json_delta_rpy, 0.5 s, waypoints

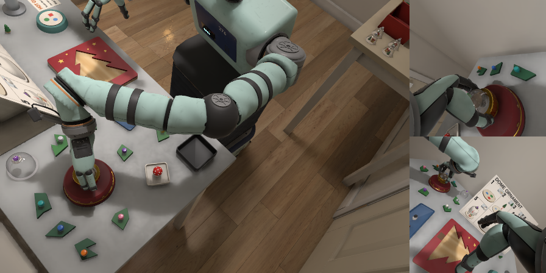R 459 -112 198, 0 0 -100, 100 0 0, 81, tips 13 -10 103, 18 89 104, 3 90 105. L 695 155 64, 0 0 -100, -34 -94 0, 51, tips 13 -8 105, 17 -71 105, 3 -71 105. Base. Camera 754 443 725, -45 -26 -85, -74 64 20

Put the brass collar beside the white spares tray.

{"right": {"position": {"x": 0.2, "y": -0.3, "z": -0.1}}, "left": {"position": {"x": 0.3, "y": -0.2, "z": 7.8}, "rotation": {"roll": 0.0, "pitch": 0.0, "yaw": -0.1}, "grip": 0.44, "thumb": {"thumb_x": 1.3, "thumb_y": -21.9, "thumb_z": -3.0}, "index": {"index_x": -0.7, "index_y": 14.9, "index_z": -1.9}, "middle": {"middle_x": 0.4, "middle_y": 4.6, "middle_z": -0.2}}}
